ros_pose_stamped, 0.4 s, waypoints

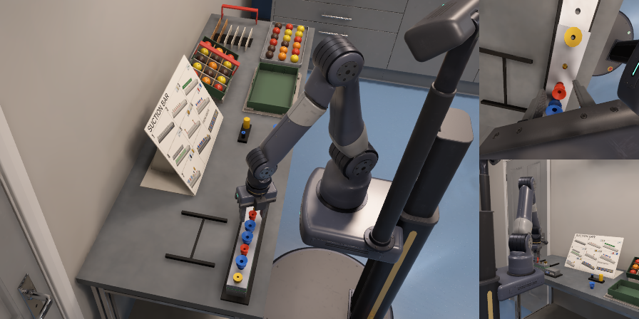R 316 161 87, 4 1 -100, -85 -52 -4, 54. Base. Camera 204 1053 1213, 13 -70 -71, -97 -22 5
pose: {position: {x: 0.3161, y: 0.1614, z: 0.0868}, orientation: {x: -0.871, y: 0.490, z: -0.014, w: 0.016}}
gripper: {position: 0.0543}
base: {forward: 0.0000, left: 0.0000, turn_left: 0.000}

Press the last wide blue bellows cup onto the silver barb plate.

pose: {position: {x: 0.3153, y: 0.1590, z: 0.1077}, orientation: {x: -0.871, y: 0.490, z: -0.015, w: 0.017}}
base: {forward: 0.0000, left: 0.0002, turn_left: 0.000}
